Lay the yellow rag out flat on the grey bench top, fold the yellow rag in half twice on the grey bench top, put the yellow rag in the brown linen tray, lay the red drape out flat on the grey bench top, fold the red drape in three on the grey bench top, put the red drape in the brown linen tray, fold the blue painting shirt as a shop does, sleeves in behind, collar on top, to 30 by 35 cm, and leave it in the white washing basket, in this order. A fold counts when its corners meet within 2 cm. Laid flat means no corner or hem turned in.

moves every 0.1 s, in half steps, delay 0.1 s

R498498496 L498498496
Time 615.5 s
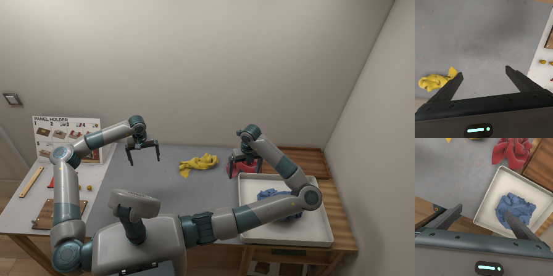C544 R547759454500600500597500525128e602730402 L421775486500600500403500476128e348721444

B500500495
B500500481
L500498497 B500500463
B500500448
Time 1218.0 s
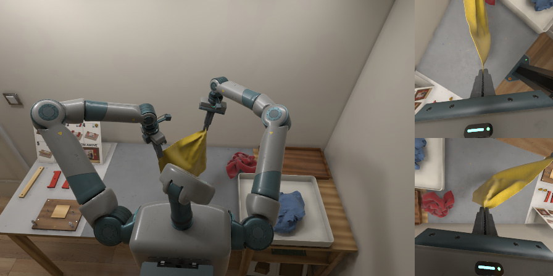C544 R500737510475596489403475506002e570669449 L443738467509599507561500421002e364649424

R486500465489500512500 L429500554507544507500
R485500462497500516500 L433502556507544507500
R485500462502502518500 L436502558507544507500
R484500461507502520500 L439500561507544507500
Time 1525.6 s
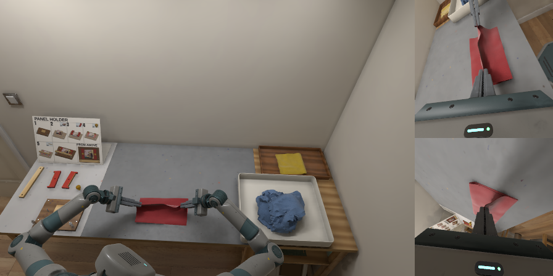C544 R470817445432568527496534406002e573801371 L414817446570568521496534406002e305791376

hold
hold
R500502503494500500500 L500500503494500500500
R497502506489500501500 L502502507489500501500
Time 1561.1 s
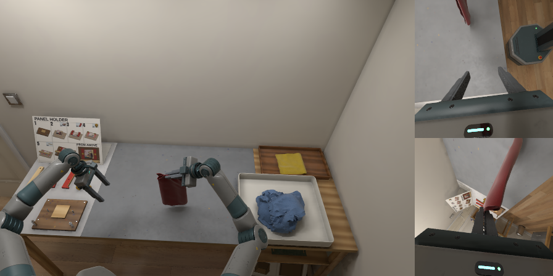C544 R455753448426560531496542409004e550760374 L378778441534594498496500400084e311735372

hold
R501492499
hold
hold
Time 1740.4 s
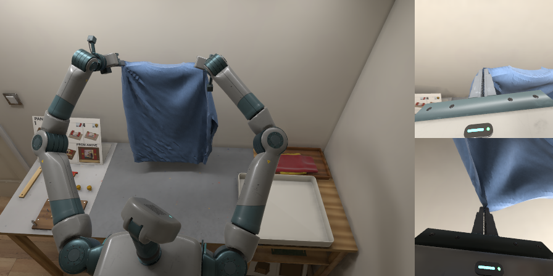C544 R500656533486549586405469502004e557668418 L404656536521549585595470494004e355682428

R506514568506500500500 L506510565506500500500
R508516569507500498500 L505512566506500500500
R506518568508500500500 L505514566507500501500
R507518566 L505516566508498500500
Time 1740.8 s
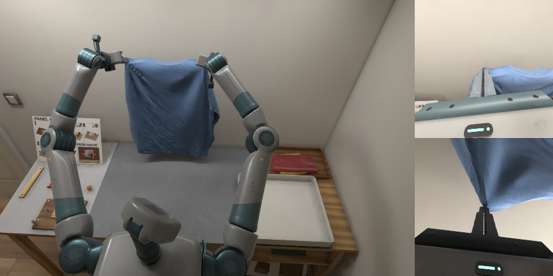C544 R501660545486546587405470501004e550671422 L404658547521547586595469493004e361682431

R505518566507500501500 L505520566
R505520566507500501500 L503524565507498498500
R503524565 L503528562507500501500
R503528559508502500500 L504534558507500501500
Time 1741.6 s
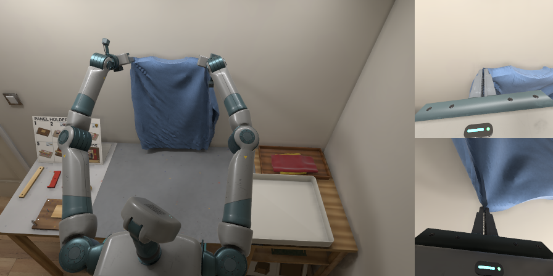C544 R502669564486541590405470500004e536677429 L405669566521542588595470491004e372686437

hold
hold
R501500493 L501498493
hold
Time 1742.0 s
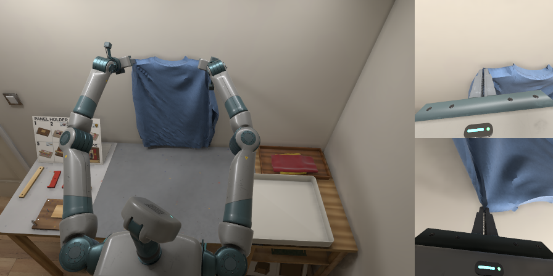C544 R502673565486540590405469499004e538680430 L406672568521540589595470491004e372689438

hold
hold
hold
hold
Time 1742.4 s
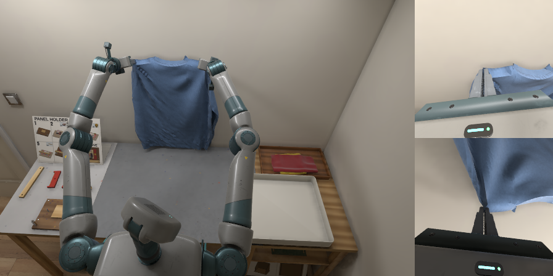C544 R502673565486540590405469499004e538681430 L406672568521540589595470491004e371689438

hold
hold
hold
hold
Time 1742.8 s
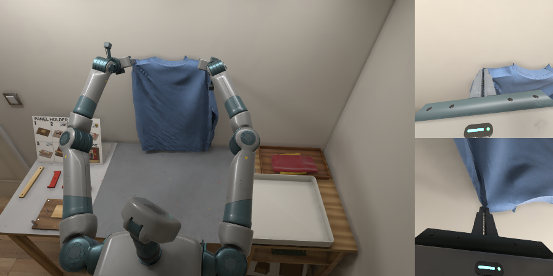C544 R502673565486540590405469499004e538680430 L406672568521540589595470491004e371689438

hold
hold
hold
hold
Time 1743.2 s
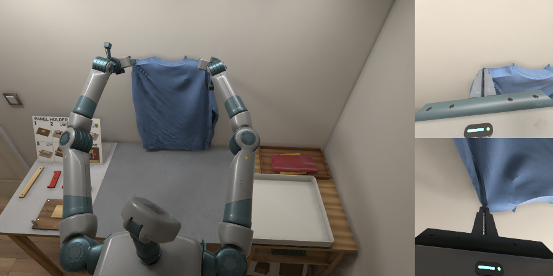C544 R502673565486540590405469499004e538680430 L406672568521540589595470491004e371689438

hold
hold
hold
hold
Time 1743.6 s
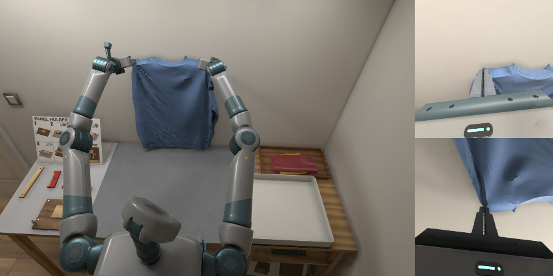C544 R502673565486540590405469499004e538680430 L406672568521540589595470491004e371689438

hold
hold
hold
hold
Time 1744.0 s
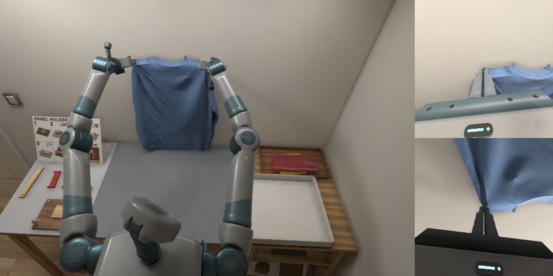C544 R502673565486540590405469499004e538680430 L406672568521540589595470491004e371689438

hold
hold
hold
hold
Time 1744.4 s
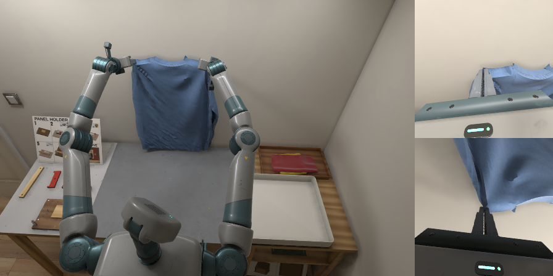C544 R502673565486540590405469499004e538680430 L406672568521540589595470491004e371689438

hold
hold
hold
hold
hold
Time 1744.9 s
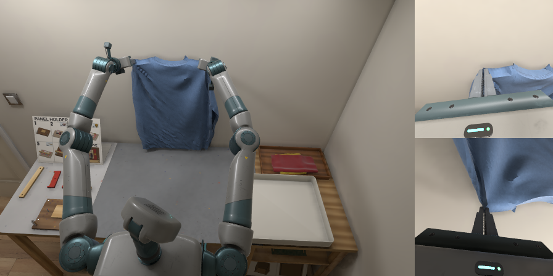C544 R502673565486540590405469499004e538680430 L406672568521540589595470491004e371689438

hold
hold
R499504489 L500506492
R498514482499500499500 L498516487499498499500
R494530473496500499500 L496534478496498499500
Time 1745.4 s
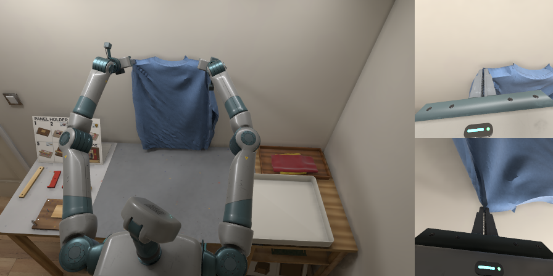C544 R502674565486540590405470499004e539681430 L406673568521540589595470491004e370690437

R493544464494500500500 L496548469493498499500
R492550455492500500500e545514495 L497554459492500500500
R493552448490500502500 L496554453492500500500
R497550443489500501500 L500550446489502501500
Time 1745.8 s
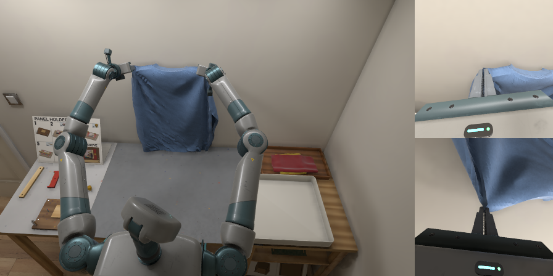C544 R501680560487543589405470500004e545683429 L405681564520543588595469493004e365695437

R501548439489500501500 L500546443489502501500
R503546440489500501500 L501544442489502501500
R503546443487500502500 L501546442489500501500
R500548446487498502500 L503546443489500501500
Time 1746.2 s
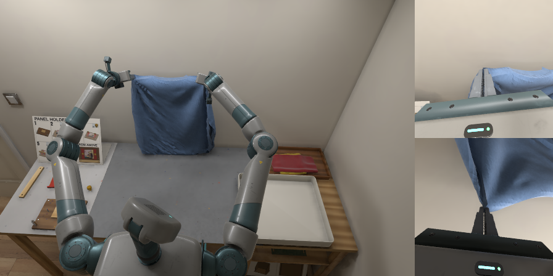C544 R500689550487549586405469503004e557684426 L405690554520549585595469495004e354701434

R500548446489498501500 L500548443487500499500
R499550445489500501500 L499548445487500499500
R500548441489500501500 L499548445487502499500
R498548439487500499500 L499550445489502501500
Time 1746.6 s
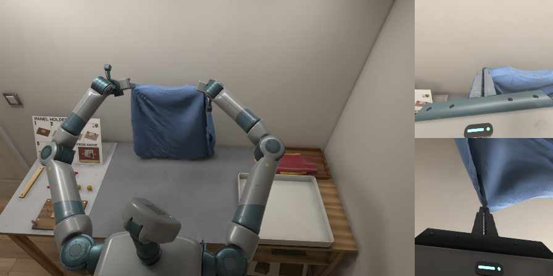C544 R500698542486554583405469504004e563687424 L404698546520554581595469497004e348705431

R501548439487500499500 L499550445489502501500
R500548441487500499500 L502550445489500501500e472516486
R501548442489500501500 L502550445489500501500
R500548443487500502500 L503550443487500502500
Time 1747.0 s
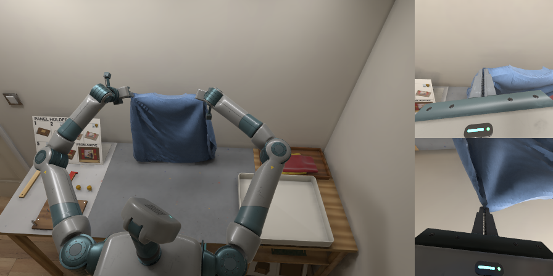C544 R500705534486559580405470506004e567688423 L404705538520559578595469499004e344708429

R500548449489500501500 L502546445487500502500
R499540456489498501500 L501536455489500501500
R498528466 L500524467
R499514477 L500512479
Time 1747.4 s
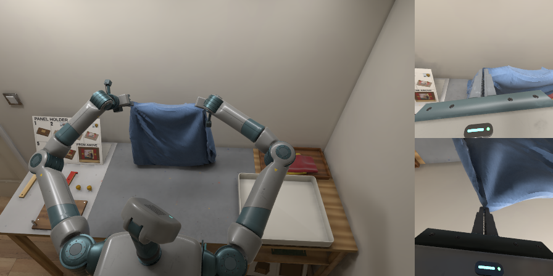C544 R500712526486563576405470508004e572690421 L404713530520563575595470501004e339710426

L501504487
hold
R501498496
hold
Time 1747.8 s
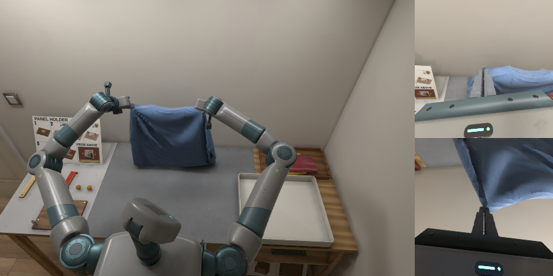C544 R499714524486564575405470508004e573691421 L404714529520564574595469501004e338711426

hold
hold
hold
hold
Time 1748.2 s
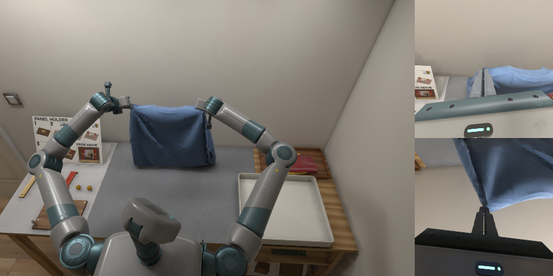C544 R499714524486564575405470508004e573691421 L404714529520564574595469501004e338711426

hold
hold
hold
hold
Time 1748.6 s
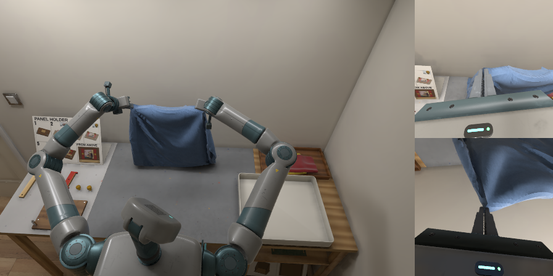C544 R499714524486564575405470508004e573691421 L404714529520564574595469501004e338711426

hold
hold
hold
hold
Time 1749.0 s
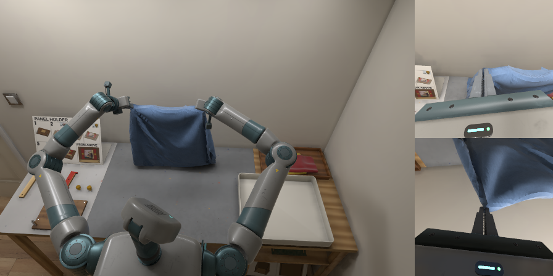C544 R499714524486564575405470508004e573691421 L404714529520564574595469501004e338711426

hold
hold
hold
hold
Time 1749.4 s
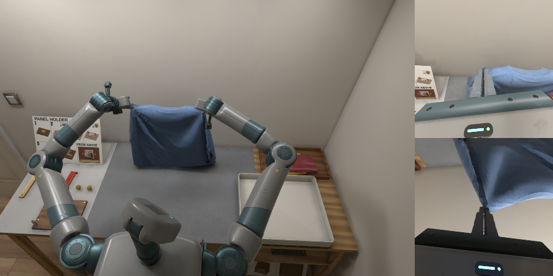C544 R499714524486564575405470508004e573691421 L404714529520564574595469501004e338711426

hold
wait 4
B499500500
B491500500
B476500500
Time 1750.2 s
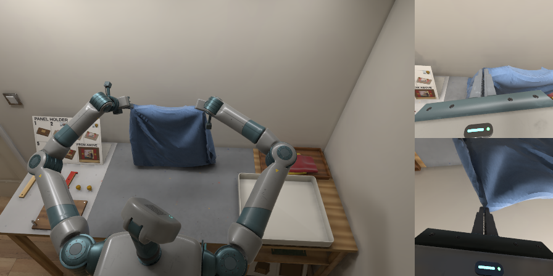C544 R499714524486565575405470508004e573691419 L404715528520565574595469501004e338711424

R499492489500500500500 B461500500
B450500500
B446500500
B449500500
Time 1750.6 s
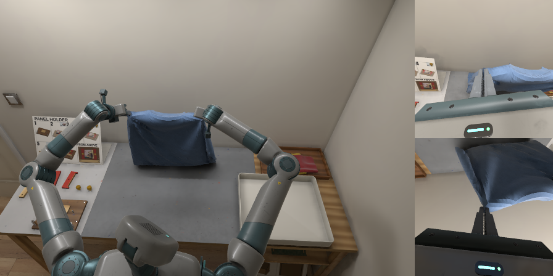C544 R498713506486564575405470508004e572690406 L403714510520564574595469501004e336711410

B460500500
B475500500
hold
R503504508
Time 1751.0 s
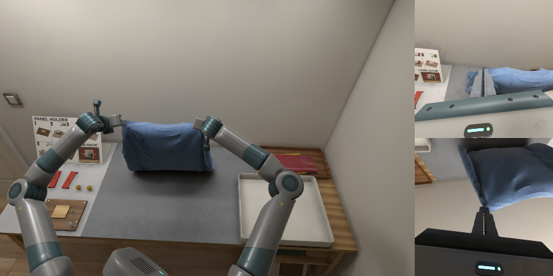C544 R497714491486565575405470508004e570691388 L402714495520564574595469501004e337711393

hold
hold
hold
hold
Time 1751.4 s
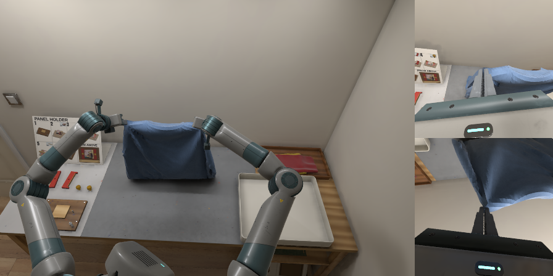C544 R498714493486565575405470508004e571691389 L402715497520564574595469501004e336711393

hold
hold
hold
hold
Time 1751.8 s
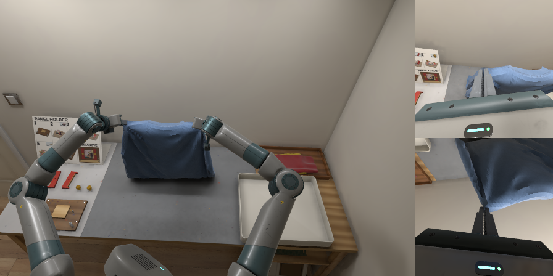C544 R498714492486565575405470508004e571691388 L402714496520564574595469501004e336711393

hold
R501496493
R501498496 L501496496
hold
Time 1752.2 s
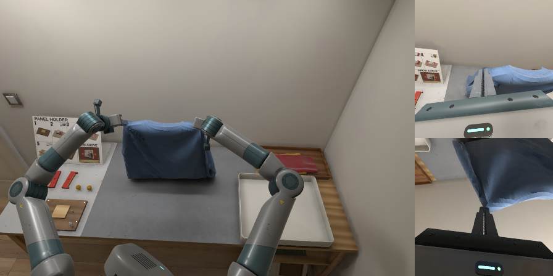C544 R497714492486565575405470508004e571691388 L402714496520564574595469501004e336711393

hold
hold
hold
R501508493497500500500 L502506491497500500500
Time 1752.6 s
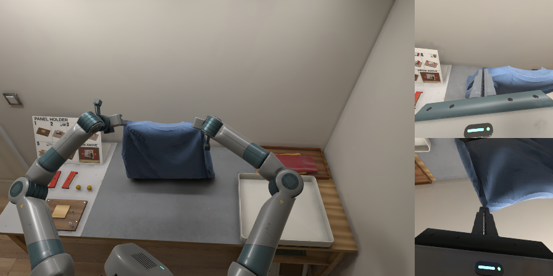C544 R497714492486565575405470508004e571691388 L402714496520564574595469501004e336711393

R504522490493498502500 L504520487493502499500
R503544484486498504500 L503540481484502499500
R505560480480498504500 L503558479479504497500
R504570474476498505500 L502568474476504497500
